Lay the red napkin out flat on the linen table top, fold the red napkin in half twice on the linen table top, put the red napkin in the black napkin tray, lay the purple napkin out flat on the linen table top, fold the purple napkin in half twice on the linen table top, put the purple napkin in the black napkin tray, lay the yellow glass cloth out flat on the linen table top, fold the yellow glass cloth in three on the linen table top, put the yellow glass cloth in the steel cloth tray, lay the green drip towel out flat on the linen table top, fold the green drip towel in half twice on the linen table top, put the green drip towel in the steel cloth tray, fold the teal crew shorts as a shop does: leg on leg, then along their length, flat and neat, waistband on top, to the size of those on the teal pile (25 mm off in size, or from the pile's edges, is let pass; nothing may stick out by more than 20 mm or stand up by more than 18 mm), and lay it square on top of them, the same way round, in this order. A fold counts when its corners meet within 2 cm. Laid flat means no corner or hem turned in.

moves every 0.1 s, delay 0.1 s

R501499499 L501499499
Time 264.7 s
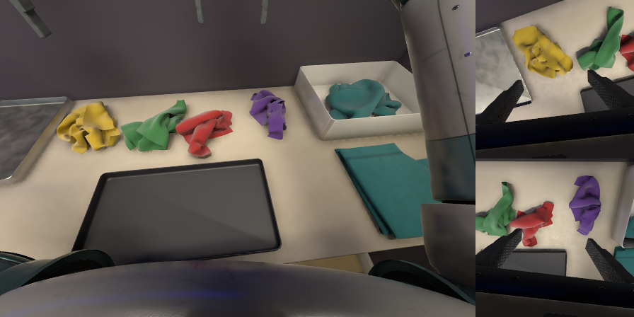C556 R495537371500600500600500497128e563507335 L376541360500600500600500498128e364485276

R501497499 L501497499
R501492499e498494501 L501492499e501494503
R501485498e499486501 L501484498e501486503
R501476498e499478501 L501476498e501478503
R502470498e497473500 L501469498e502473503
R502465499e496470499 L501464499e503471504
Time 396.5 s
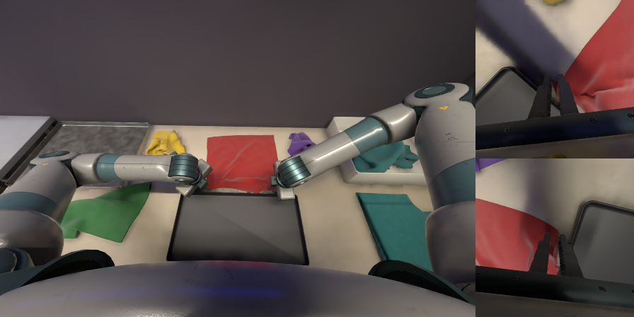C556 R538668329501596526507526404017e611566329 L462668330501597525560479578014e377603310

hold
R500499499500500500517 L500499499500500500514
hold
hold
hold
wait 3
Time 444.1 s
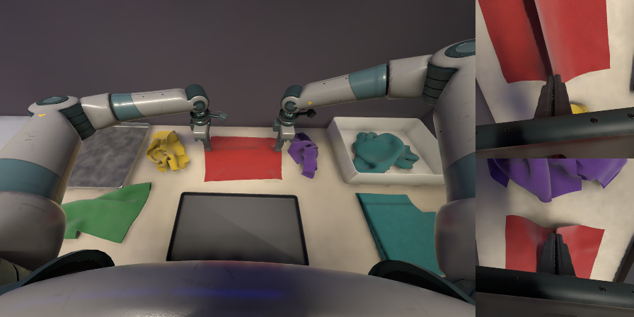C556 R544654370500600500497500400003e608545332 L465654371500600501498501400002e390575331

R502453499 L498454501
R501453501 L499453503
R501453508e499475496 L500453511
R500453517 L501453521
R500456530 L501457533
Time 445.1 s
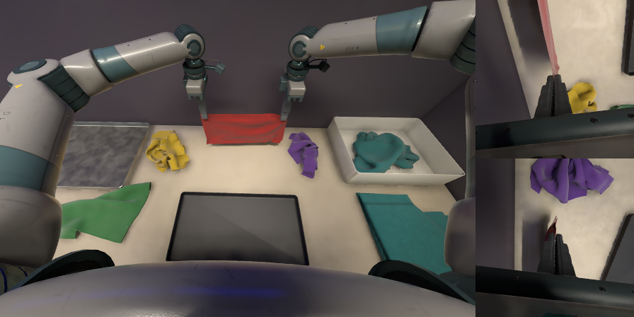C556 R545621385500600500497500400003e606528330 L465621386500600499498499400002e396557337

hold
hold
hold
hold
R500499499
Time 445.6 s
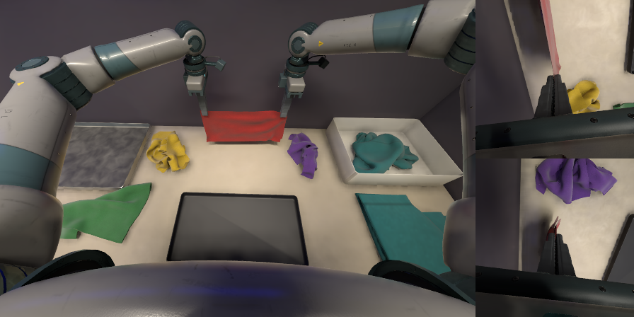C556 R545620387500600500497500400003e605528331 L465620389500600500498500400002e397557337

hold
hold
R500505500504500500500 L500506500503500500500
R501513500508501500500 L500514502507500500500
R502525500512501499500 L499525502512500500500
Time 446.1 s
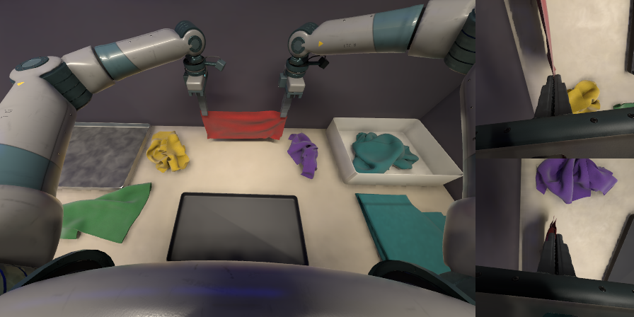C556 R544621387500600501497501400003e605528331 L465620389500600501498501400002e397557337

R501532498515501499500 L499532499516500500500
R500536491516500499500 L499536492516500500500
R499535484515500500500 L499535485515500499500
R499533478513500500500 L499533479513500499500
R499531475512500500500 L499532475512500499500
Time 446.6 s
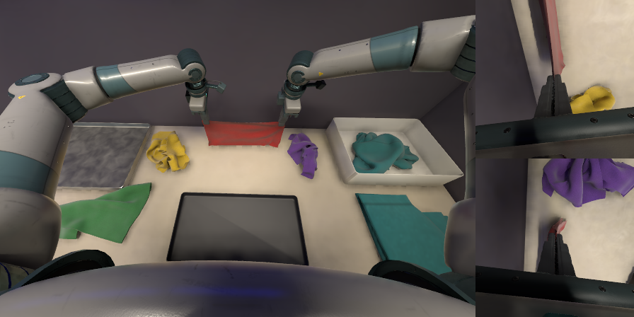C556 R545633386501598520497520402003e609532329 L465633388500598520498520402002e390564333

R498529472511500500500e507516499 L499530472511500500500e486520489
R499529470511500500500 L500529470510500500500
R498527468511500500500 L500526468510500500500
R499525467510500500500 L500525467510500499500
R498524466510499500500 L499524466510500499500
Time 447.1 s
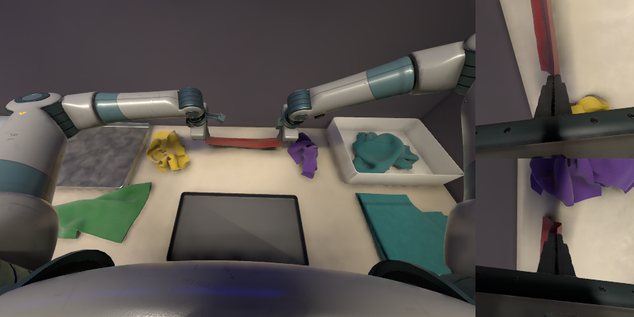C556 R545645375501593536497536407003e613538328 L465645377500593536498536407002e384573328

R499524466510499500500e511545495 L498524466510500499500e494518490
R498525466510500500500 L499525466510501500500e494527487
R499525467509500500500 L499525467509500500500
R499524467509500500500 L499525466509500500500
R499523466509500500500 L498524465508500500500
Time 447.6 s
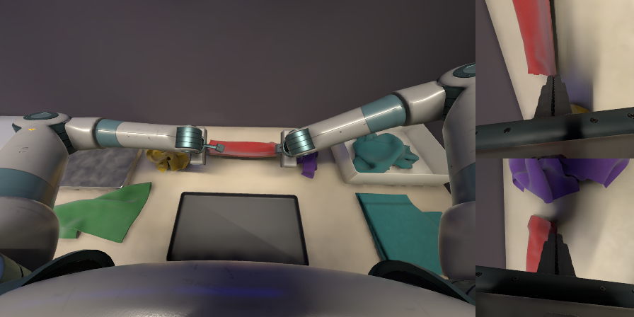C556 R544656362501587549497549413003e617555327 L464656364501587549498549413002e380583323

R499521464507500500500 L499521463507500500500
R499519463506501500500 L499518462505500500500
R499515466 L500514466
R499511472 L500510473502500500500
R500505483 L500505483
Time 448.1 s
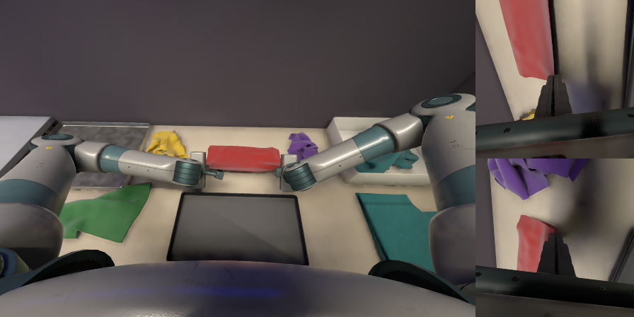C556 R544665348501582557497557418003e617571325 L464665350501583556498556417002e380595317

R500502491
hold
hold
hold
R500499499500500500520 L500499499500500500520
hold
